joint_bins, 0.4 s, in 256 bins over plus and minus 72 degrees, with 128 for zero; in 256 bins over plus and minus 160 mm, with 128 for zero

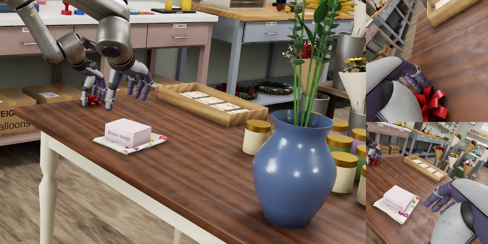R joints 2 15 102 33 38 -60, 482 -201 208, -1 31 -95, 81 56 17, 89, tips 16 -2 137, 27 104 138, 6 105 138, -17 105 134. L joints 20 39 108 -118 27 120, 601 431 16, 1 1 -100, -81 -59 -1, 74, tips 16 -6 137, 27 -96 138, 5 -98 138, -15 -92 134. Camera -39 -1638 626, 42 86 -29, 91 -41 10

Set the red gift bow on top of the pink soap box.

128 128 128 128 128 128 216 128 128 128 128 128 128 128 128 128 128 128 128 125 125 129 135 129 123 141 128 128 128 128 129 128 128 129 128 128 128 128
